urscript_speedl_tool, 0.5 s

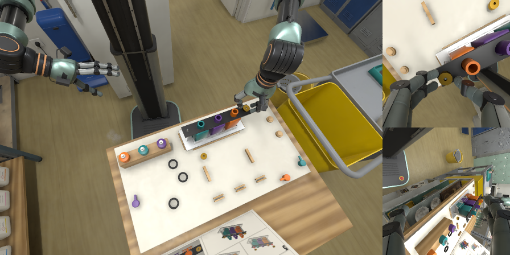R -266 496 363, 74 65 16, 65 -76 10, 126, tips 0 -75 146, 12 74 147, -12 74 147. L 231 540 311, 0 100 0, -99 0 14, 26, tips 0 22 146, 12 -21 147, -12 -22 146. Base. Camera 692, 5 92 38, 100 -5 0

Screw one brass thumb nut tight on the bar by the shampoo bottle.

speedl(in_tool([0.000, 0.000, 0.000, 0.00, 0.00, 0.00]), a=5) # right
rq_move(0) # right
set_thumb([0.000, 0.000, 0.000]) # right
set_index([0.000, 0.000, 0.000]) # right
set_middle([0.000, 0.000, 0.000]) # right
speedl(in_tool([0.001, 0.001, 0.007, 0.01, 0.01, -1.07]), a=5) # left
rq_move(201) # left
set_thumb([0.000, 0.000, 0.000]) # left
set_index([0.000, 0.000, 0.000]) # left
set_middle([0.000, 0.000, 0.000]) # left
set_base([0.000, 0.000, 0.000])
